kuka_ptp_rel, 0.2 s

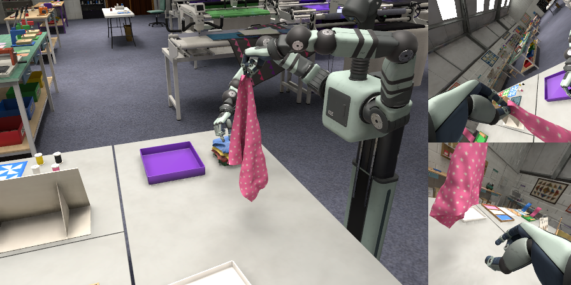R joints 132 29 10 100 -29 -11 -31, 555 -122 252, -5 52 -85, 86 46 23, 16, tips 13 20 104, 13 60 106, 5 36 62, -9 33 56. L joints 164 21 19 82 -17 -37 -27, 562 107 584, 30 -30 -91, -63 65 -42, 0, tips 14 -33 104, 15 -44 104, 6 -38 53, -8 -36 47. Torso joints 779. Base. Camera 989 1164 893, -26 -86 -44, -95 30 -3

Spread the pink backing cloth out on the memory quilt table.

R: PTP_REL {A1 -1.29, A2 -0.12, A3 1.01, A4 -1.91, A5 -0.22, A6 -1.73, A7 1.64}
R: GRIP(15.5)
R: SET_index({index_x 0.1, index_y -1.0, index_z 0.0})
L: PTP_REL {A1 -0.39, A2 -0.39, A3 -1.66, A4 -1.29, A5 -3.64, A6 -1.68, A7 1.31}
